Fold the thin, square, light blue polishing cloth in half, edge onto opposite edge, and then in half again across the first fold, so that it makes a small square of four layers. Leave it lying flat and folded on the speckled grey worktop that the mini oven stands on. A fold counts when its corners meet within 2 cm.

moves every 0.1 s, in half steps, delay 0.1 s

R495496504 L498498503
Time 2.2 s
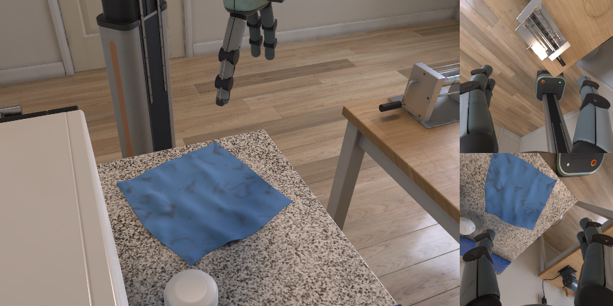C539 R510568379500600500541500591126t500425646i512574647m488574647e431497380 L640568503500600500459500409126t500575645i512426647m488426647e572536535

R495492504 L498494503
R495480504e500484500 L498480503e501478498
R495464504e500466500 L499464502e501460498
R493450503e500458500 L499450502e503450499
R493446503e500460500 L497448505e503452499
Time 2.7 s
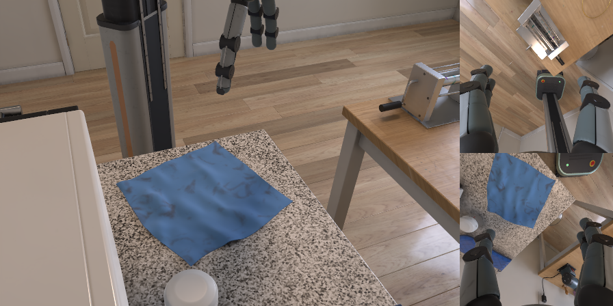C539 R510563379500600500541500591126t500425646i512574647m488574647e431493380 L640563503500600500459500409126t500575645i512426647m488426647e572532535

R493450503e500458500 L498450503e503452499
R493454503e500456500 L498454503e503452499
R495454504e500454500 L498454503e503452499
R495454504e500454500 L499456504e503452499
R493462503e500454500 L499464504e500456500
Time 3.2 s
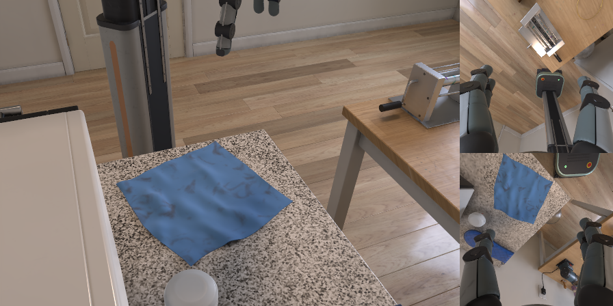C539 R510550379500600500541500591126t500425646i512574647m488574647e431482380 L640550503500600500459500409126t500575645i512426647m488426647e572520535

R493476503e500466500 L498478503e500470500
hold
hold
hold
hold
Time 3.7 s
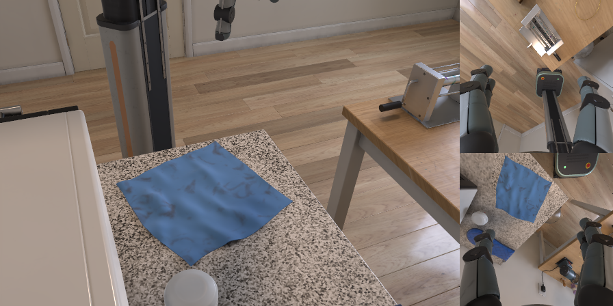C539 R510546379500600500541500591126t500425646i512574647m488574647e431475380 L640546503500600500459500409126t500575645i512426647m488426647e571514535

hold
R495498504
R498502506499500497500
R503510507502500494500
R508520510506498492500e494514501
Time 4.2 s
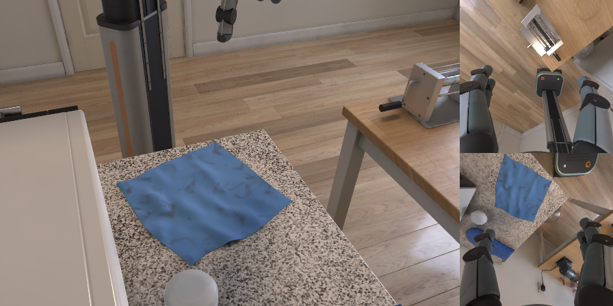C539 R511547379501600500541499591126t500425646i512574647m488574647e431475380 L640546503500600500459500409126t500575645i512426647m488426647e572514535

R512530511506498487500e500514500
R518536512506498484500e493518503
R521542516508498481500e493524503
R522548517510500478500e492528504
R522552517509500475500e489530505
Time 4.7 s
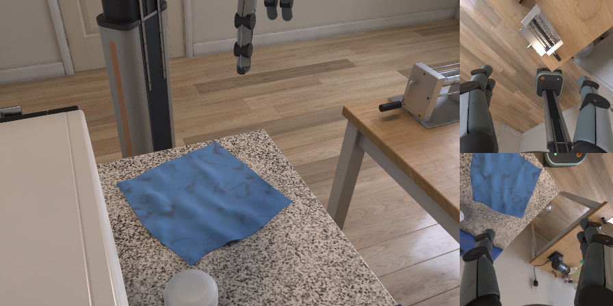C539 R517557382515599507539487591126t500425646i512574647m488574647e431480380 L640546503500600500459500409126t500575645i512426647m488426647e572514535

R521556519507500471500e490534508
R519558518507502468500e484534509
R516556516507504468500e482536512
R512554515504506469500e478538514 L498500503
R506552513502506468500e476536518
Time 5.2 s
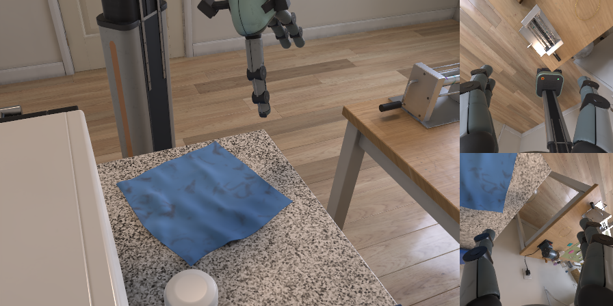C539 R524574386541590514535471589126t500425646i512574647m488574647e427488383 L640546503500600500459500409126t500575645i512426647m488426647e571514535

R496548509502508468500e472532520
R488544507499510468500e470532523
R481540504497510469500
R473534504493512471500
R468528501492512473500
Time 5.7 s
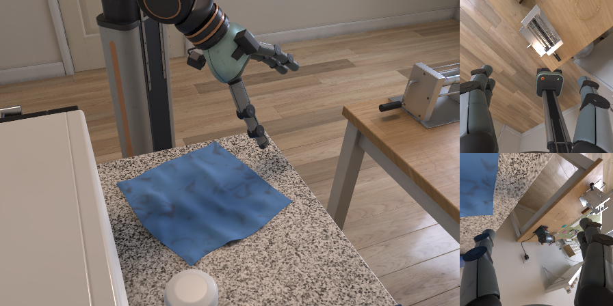C539 R522587387566575509532461587126t500425646i512574647m488574647e419496388 L640546503500600500459500409126t500575645i512426647m488426647e572514535

R462524499492512476500
R459518497490514479500
R456514497489512481500
R453510498489512483500
R455506499490510486500
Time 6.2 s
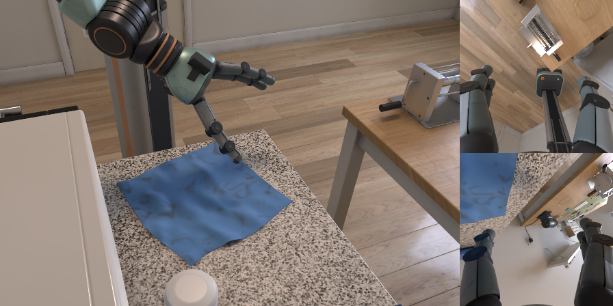C539 R512592385580559494534462586126t500425646i512574647m488574647e411500395 L640546503500600500459500409126t500575645i512426647m488426647e572514535

R462502499490508486500
R467500499491508489500
R470498502493506493500
R477498502496504495500
R487498501497504498500
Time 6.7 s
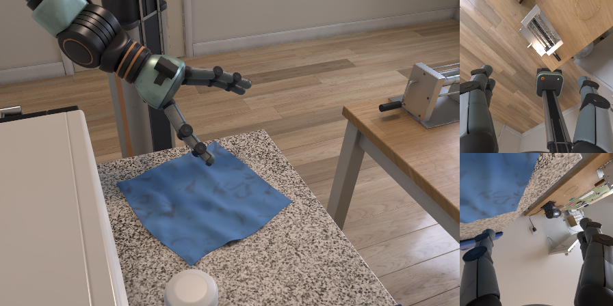C539 R503593384585550484536466587126t500425646i512574647m488574647e405501400 L640546503500600500459500409126t500575645i512426647m488426647e572514535

R494498501498502499500
hold
hold
hold
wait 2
R498494506
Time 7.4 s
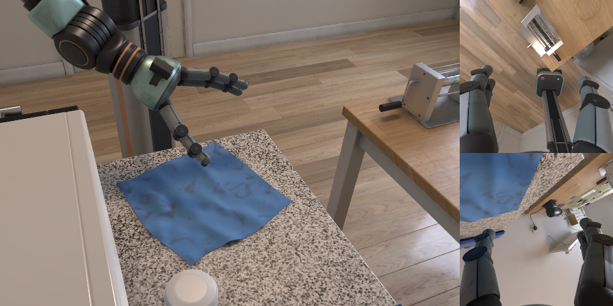C539 R502593384585549483537466586126t500425646i512574647m488574647e404501401 L640546503500600500459500409126t500575645i512426647m488426647e572514535

hold
hold
hold
R489498502497506501500t500506500i500494500m500494500
R478502500495512504500t500512500i500488500m500488500
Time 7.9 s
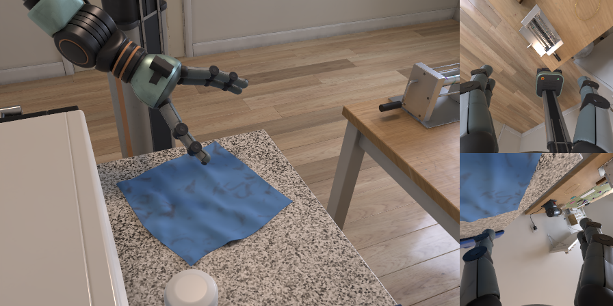C539 R501593384585549482537466586126t500425646i512574647m488574647e404500400 L640546503500600500459500409126t500575645i512426647m488426647e572514535

R478504500494516508500t500511500i500489500m500489500
R484506499496518514500t500510499i500491499m500491499
R489508498498518518500t500500501i500499500m500499500
R496508499499516519500t500510502i500492501m500492501
R501506498503516521500t500499500i500498500m500498500
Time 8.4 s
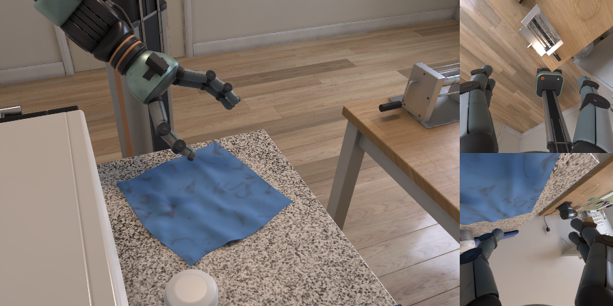C539 R497595383575558468554474580105t500438646i512560647m488560647e403499401 L640546503500600500459500409126t500575645i512426647m488426647e572514535

R503506499503514524500t500501499
R504508498504514527500t500499499i500499500m500499500
R505506496506514528500t500513501i500490501m500490501
R503506495510512528500t500502500i500498500m500498500
R503506492513510531500t500498499i500503499m500503499
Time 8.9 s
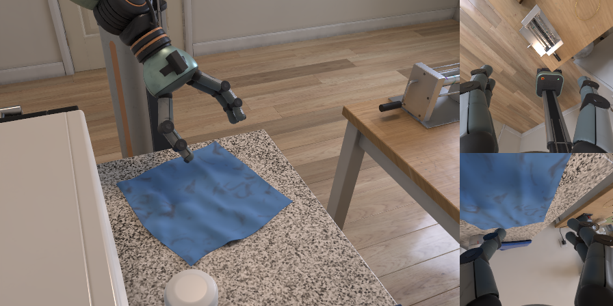C539 R498598382555574462569485571089t500446647i512553648m488553648e405502400 L640546503500600500459500409126t500575645i512426647m488426647e572514535

R504504491513510531500
R503502488516508530500
R499500487519506529500
R496498485520504528500
R494496484520504528500
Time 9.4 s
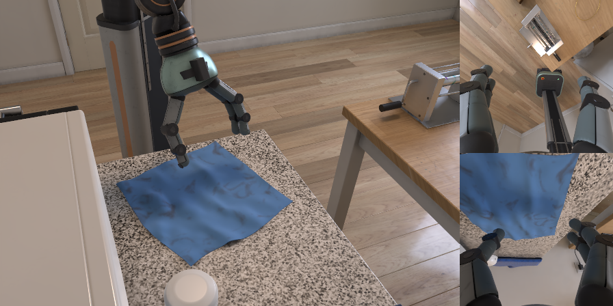C539 R498600378529591472576495564099t500441646i512558646m488558646e411506397 L640546503500600500459500409126t500575645i512426647m488426647e572514535

R492494483521504526500
R491492482522504522500
R491490484519504518500
R490490486518502517500
R491490489516502513500
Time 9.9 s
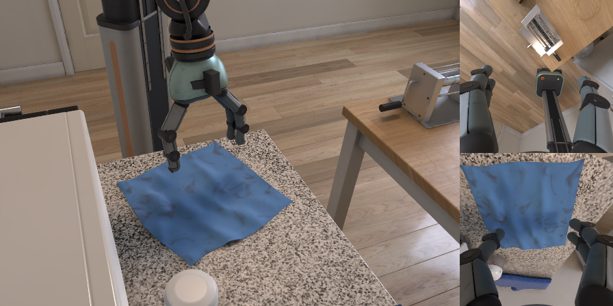C539 R496599373509599490579500561100t500441646i512558646m488558646e418511395 L640546503500600500459500409126t500575645i512426647m488426647e572514535

R491490492512502511500
R492492494511500509500
R492494497508500506500
hold
R497496501
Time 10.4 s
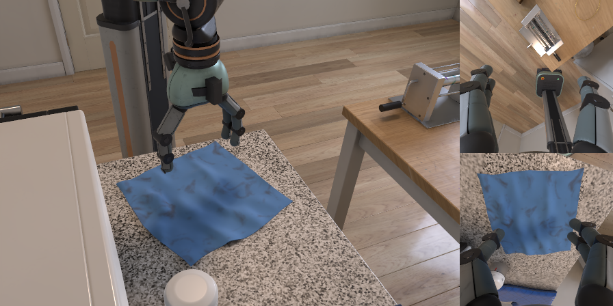C539 R494598371500600500579500561100t500441646i512558646m488558646e422514394 L640546503500600500459500409126t500575645i512426647m488426647e572514535

hold
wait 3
R501516498
R503536492500498500500
R504550491
R506556492500498500500
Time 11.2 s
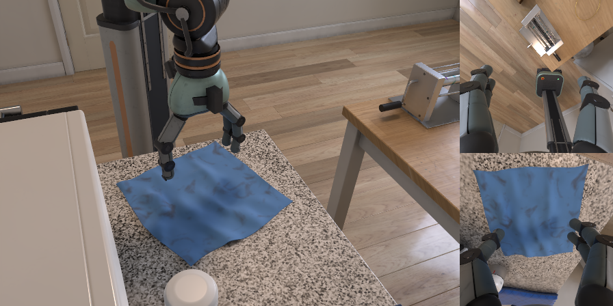C539 R495603369500600501579499562100t500441646i512558646m488558646e424523399 L640546503500600500459500409126t500575645i512426647m488426647e572514535

R503552495500498500500
R501542498
R499530502
R499520502
R499508502
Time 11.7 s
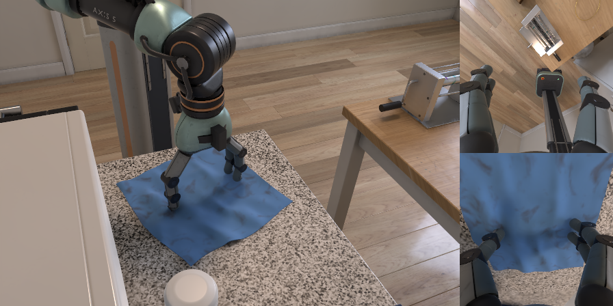C539 R496615368500600501578499562100t500441645i512558646m488558646e430533406 L640546503500600500459500409126t500575645i512426647m488426647e571514535

R498506503
hold
Rt500501500
hold
Ri500500501m500500501
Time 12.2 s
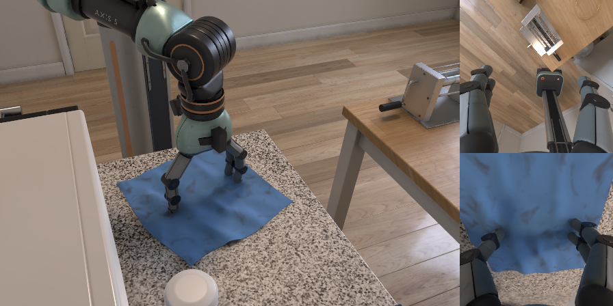C539 R496615368501600500578499562101t500440645i512558646m488558646e430533406 L640546503500600500459500409126t500575645i512426647m488426647e572514535

Rt500502501
R504504508500504500500
R514504514500508500500t500503501
R526504522500512500500
R534504528500516500500t500504501
R541504532500520500500
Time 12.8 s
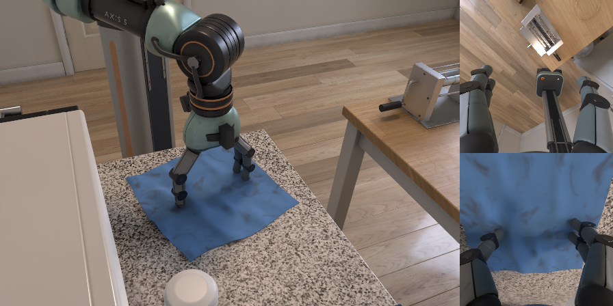C539 R500615371501600500582499557101t500439645i512558647m488558647e431535407 L640546503500600500459500409126t500575645i512426647m488426647e572514535

R541504532500520500500t500504501
R538504533500518500500t500504501
R538504533500518500500
R536504529500518500500
R531504526500516500500m500500499
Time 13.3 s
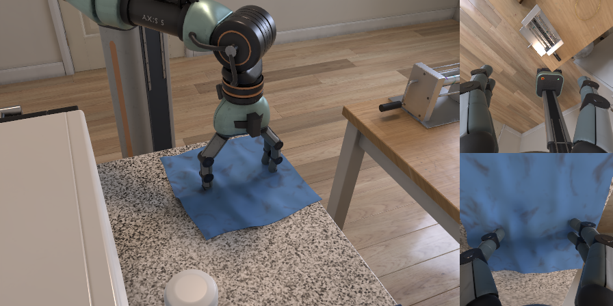C539 R511615379501600500590499543100t500441646i512558647m488558647e440543414 L640546503500600500459500409126t500575645i512426647m488426647e572514535

R523504520500512500500i500500499
R518504517502508501500t500503500
hold
R502504504501502498500
hold
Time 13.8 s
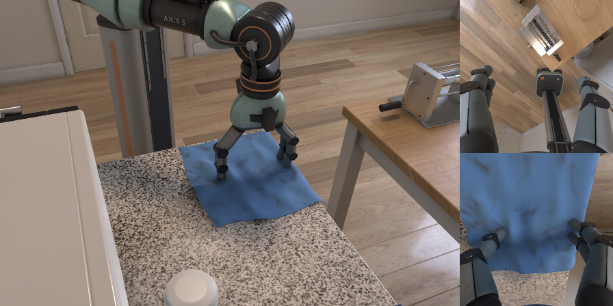C539 R516615382500600500593500536099t500442646i512558646m488558646e446547418 L640546503500600500459500409126t500575645i512426647m488426647e572514535

Rm500501501
Ri500500501
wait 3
Rt500502501
R496500502
R496490502500502500500m500499500
R501476503498502503500t500506500i500496500m500496500
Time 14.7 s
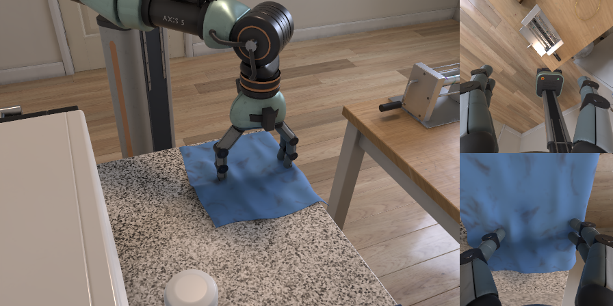C539 R516615382501600500594499535099t500442646i512558647m488559647e445547418 L640546503500600500459500409126t500575645i512426647m488426647e572514535

R507462504494500513500t500511500i500489500m500489500
R516456508492500523500i500489500m500489500
R532462514490500529500i500489500m500489500
R544470520489500531500t500504500i500496500m500496500
R552484523488500533500t500503500i500495500m500495500
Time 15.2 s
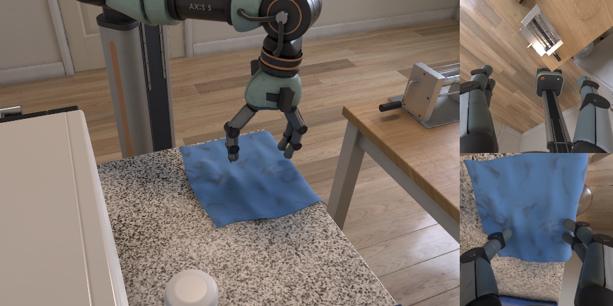C539 R520607383486599495593515535077t500453646i512547647m488547647e457550422 L640546503500600500459500409126t500575645i512426647m488426647e571514535

R557496523487500534500t500505500i500496500m500496500
R552506523486500532500t500501500i500494500m500494500
R546516521486500532500t500514498i500484498m500485498
R537524517487500530500t500500499i500499500m500499500
R527528513488498528500t500499500
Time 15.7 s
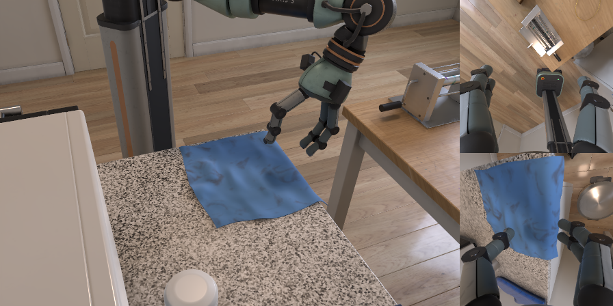C539 R533607388457589484583546531063t500458646i512538647m488539647e487548434 L640546503500600500459500409126t500575645i512426647m488426647e571514535

R516530508491498521500
R507528504494500516500t500498500
R501528503495500511500
R493528500494500508500
R481530497
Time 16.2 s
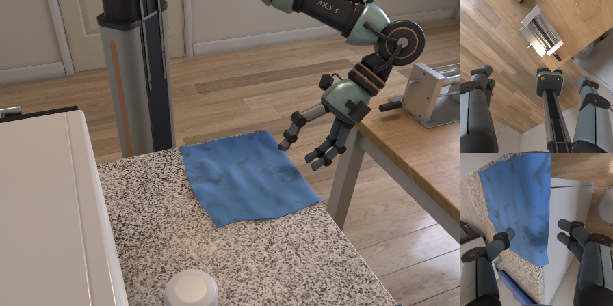C539 R538616390439576478571565527066t500458645i512540647m488541647e509534433 L640546503500600500459500409126t500575645i512426647m488426647e571514535

R471526493
R465514491
R465504491
R473496494
R482490498t500507500i500493500m500493500
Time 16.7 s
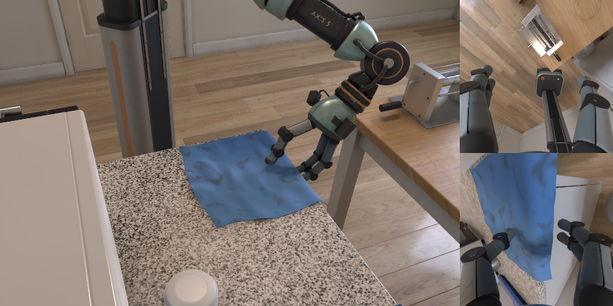C539 R532621388439576477571565526066t500458645i512541647m488541647e504538432 L640546503500600500459500409126t500575645i512426647m488426647e571514535

R496484502t500512500i500488500m500488500
R505480503t500512500i500488500m500488500
R508478506t500506499i500495499m500495499
R507476507t500501500i500498500m500498500
R504478505t500505499i500495499m500495499
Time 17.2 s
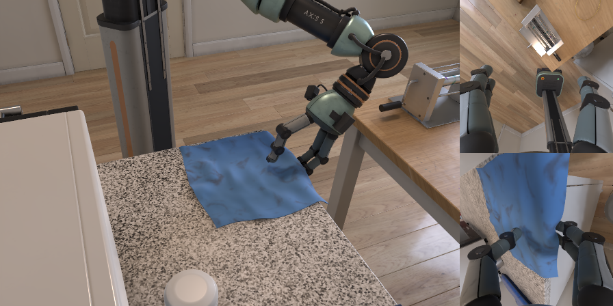C539 R531617388439576477571565526043t500469645i512530647m488530647e501541433 L640546503500600500459500409126t500575645i512426647m488426647e571514535

R502480504t500514497i500489498m500489498
R501486503t500501500i500498500m500498500
R501490503t500497501i500502501m500502501
Ri500505501
hold
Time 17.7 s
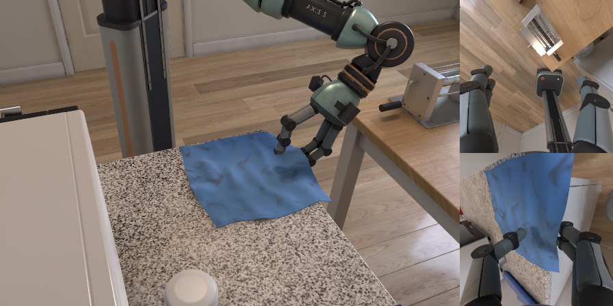C539 R533613389439576477571565526034t500474645i512525646m488525646e501541434 L640546503500600500459500409126t500575645i512426647m488426647e571514535

Rm500501500
hold
hold
hold
R496498499
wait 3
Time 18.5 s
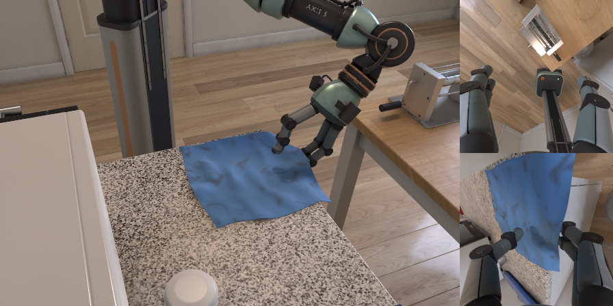C539 R533613388439576477571565526039t500471645i512528647m488528647e501541434 L640546503500600500459500409126t500575645i512426647m488426647e571514535

R499498502t500505500i500495500m500495500
R501500503
R502500504i500495500m500495500
R502500504t500505500i500495500m500495500
R502500504t500504500i500495500m500495500
R502500504t500504500i500495500m500495500
